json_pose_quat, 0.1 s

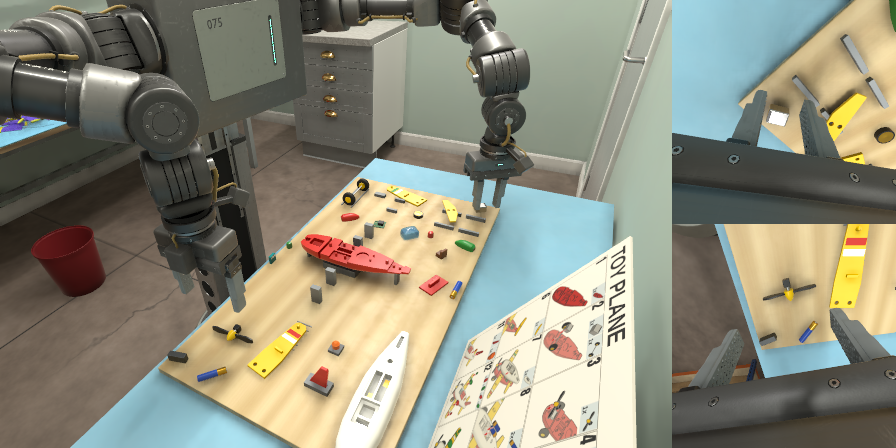R 416 -358 918, 0 0 -100, 97 25 0, 91. L 604 240 851, 0 0 -100, -69 -73 0, 36. Camera 883 -587 1364, -55 62 -56, 77 64 -4
{"right": {"position": [0.416, -0.358, 0.918], "rotation": [0.001, -0.612, -0.791, -0.001], "gripper": 0.091}, "left": {"position": [0.604, 0.240, 0.851], "rotation": [0.001, -0.929, 0.370, -0.001], "gripper": 0.036}}

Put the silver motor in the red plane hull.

{"right": {"position": [0.416, -0.358, 0.919]}, "left": {"position": [0.595, 0.248, 0.852], "rotation": [0.001, -0.922, 0.387, -0.001]}}
